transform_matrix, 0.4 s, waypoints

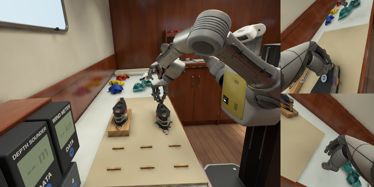R 501 -423 975, 0 0 -100, 100 0 0, 35, tips 14 25 134, 26 76 135, 7 76 135, -11 44 71. L 502 -70 923, 1 0 -100, -77 64 -1, 6, tips 17 -40 132, 25 -60 134, 6 -63 134, -11 -46 61. Base. Camera 592 819 1269, 3 -95 -32, -100 -1 -6
right matrix: -0.003 1.000 0.000 0.501 1.000 0.003 -0.002 -0.423 -0.002 0.000 -1.000 0.975; gripper: 0.035; thumb: 0.014 0.025 0.134; index: 0.026 0.076 0.135; middle: 0.007 0.076 0.135; ring: -0.011 0.044 0.071
left matrix: -0.639 -0.769 0.006 0.502 -0.769 0.639 -0.003 -0.070 -0.002 -0.006 -1.000 0.923; gripper: 0.006; thumb: 0.017 -0.040 0.132; index: 0.025 -0.060 0.134; middle: 0.006 -0.063 0.134; ring: -0.011 -0.046 0.061
base: 0.000 0.000 0.000

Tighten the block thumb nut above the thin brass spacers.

right matrix: -0.003 1.000 0.000 0.501 1.000 0.003 -0.001 -0.424 -0.001 0.000 -1.000 0.975; index: 0.026 0.077 0.135; middle: 0.007 0.076 0.136
left matrix: -0.694 -0.720 -0.004 0.502 -0.720 0.694 0.003 -0.071 0.001 0.005 -1.000 0.912; gripper: 0.000; thumb: 0.020 -0.067 0.120; index: 0.023 -0.049 0.129; middle: 0.006 -0.050 0.128
